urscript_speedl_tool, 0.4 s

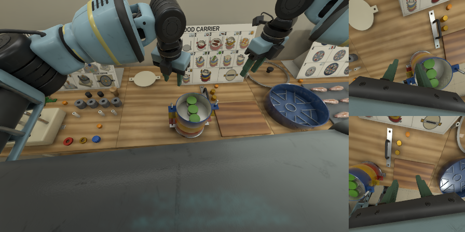R 295 309 382, 0 100 0, 90 0 45, 47. L -5 322 345, 5 99 14, 89 2 -45, 45. Base. Head -6 60. Camera 550, 0 87 50, 100 0 0

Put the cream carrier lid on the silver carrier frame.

speedl(in_tool([0.134, -0.066, 0.032, -0.01, 0.01, -0.72]), a=5) # right
rq_move(146) # right
speedl(in_tool([0.005, -0.114, 0.005, -0.08, -0.10, 0.59]), a=5) # left
rq_move(154) # left
set_base([0.000, 0.000, 0.000])
set_head([0.00, 0.00])
